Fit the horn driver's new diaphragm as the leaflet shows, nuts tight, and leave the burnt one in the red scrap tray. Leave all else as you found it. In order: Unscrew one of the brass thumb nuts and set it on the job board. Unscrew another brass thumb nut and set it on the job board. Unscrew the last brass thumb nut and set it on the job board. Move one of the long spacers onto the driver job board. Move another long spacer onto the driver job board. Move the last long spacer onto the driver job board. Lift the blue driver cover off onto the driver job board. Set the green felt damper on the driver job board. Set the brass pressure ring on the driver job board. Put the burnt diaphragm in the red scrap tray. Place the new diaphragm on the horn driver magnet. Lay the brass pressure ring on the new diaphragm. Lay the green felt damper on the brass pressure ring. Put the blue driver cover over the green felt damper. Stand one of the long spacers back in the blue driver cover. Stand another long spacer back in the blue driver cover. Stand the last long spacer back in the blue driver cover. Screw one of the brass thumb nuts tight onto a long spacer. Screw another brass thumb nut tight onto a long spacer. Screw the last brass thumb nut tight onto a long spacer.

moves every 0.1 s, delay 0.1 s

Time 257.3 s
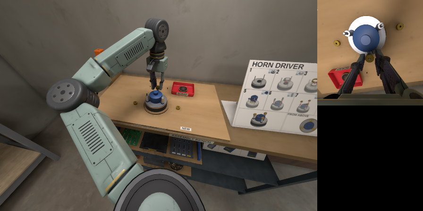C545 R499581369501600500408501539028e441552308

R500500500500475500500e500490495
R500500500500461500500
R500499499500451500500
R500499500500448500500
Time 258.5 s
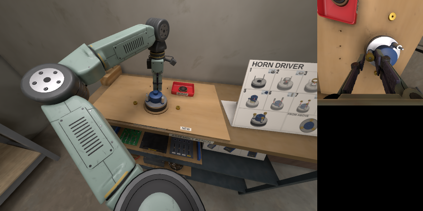C545 R500581369500600500512500401028e442539302

R500500500500447500500e500501501
R500500501500447500500e500502501
R500500500500447500500e500500500
R500500499500447500500e499502501
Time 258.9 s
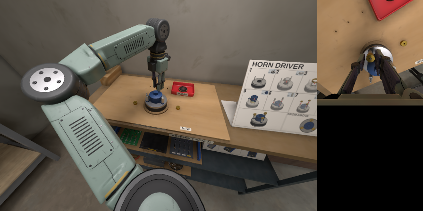C545 R500581369500600500586500449028e442539302

R500500500500446500500e500500500
R500500500500446500500e500501500
R500500500500447500500e500500500
R500500500500447500500e501497499
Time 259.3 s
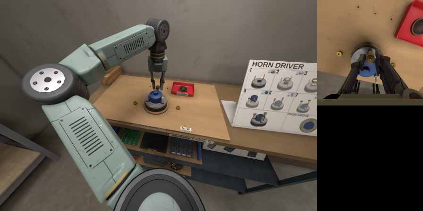C545 R499581369500600500596500528027e442539302

R500500500500447500500e500500500
R500499500500446500500e500499499
R500500500500446500500e500500500
R500500500500446500500e500500500
